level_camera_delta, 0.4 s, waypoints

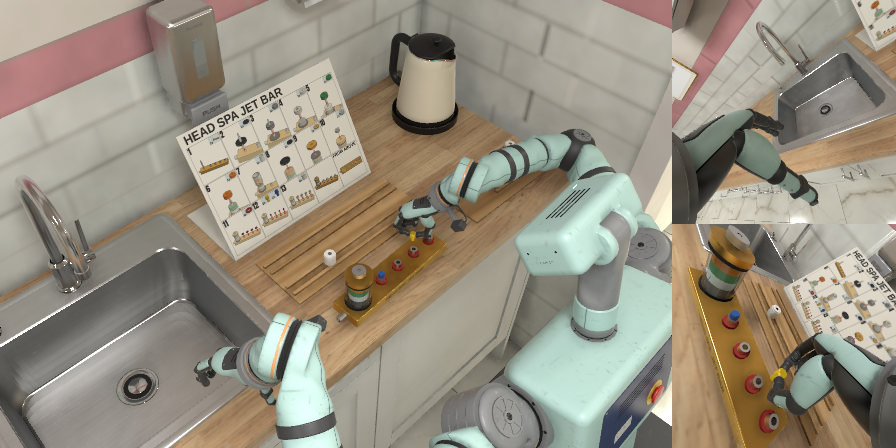R 152 1047 940, 1 100 0, -96 1 29, 4, tips 15 26 90, 15 48 92, 6 37 53. L -148 846 470, -1 100 0, 93 1 -38, 81, tips 13 10 103, 18 -89 104, 3 -90 105. Base. Camera 1118, -1 73 68, 100 1 0

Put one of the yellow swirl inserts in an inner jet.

R472498455499487501496t501508497i501493496m500500500 L500500500 B500500500
